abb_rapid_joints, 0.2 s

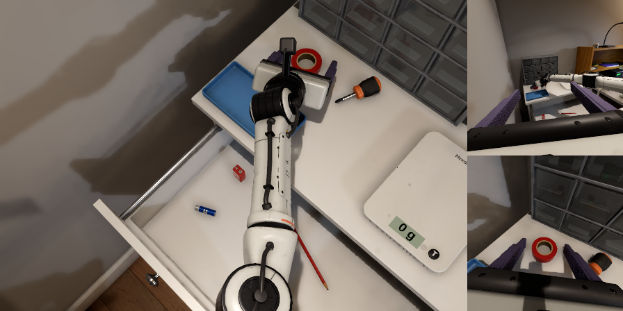R joints 73 40 -73 37 52 -34 -147, 775 -545 226, 73 -30 -61, -38 -93 0, 96. L joints 40 -10 -18 137 -138 95 8, 401 -76 529, 46 -87 -17, -87 -48 10, 128. Torso joints 285. Camera 251 -444 1019, 38 6 -92, -1 -100 -7
T_ROB_R: MoveAbsJ [72.8,39.9,-73.5,36.8,51.7,-34.2,-146.8], vmax, fine, tool0;
T_ROB_R: g_MoveTo 96.0;
T_ROB_L: MoveAbsJ [40.4,-9.9,-18.3,136.7,-137.7,95.3,7.6], vmax, fine, tool0;
T_ROB_L: g_MoveTo 128.0;
Set_torso [284.9];

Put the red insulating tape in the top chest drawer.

T_ROB_R: MoveAbsJ [72.7,39.8,-73.5,36.7,51.6,-34.1,-146.6], vmax, fine, tool0;
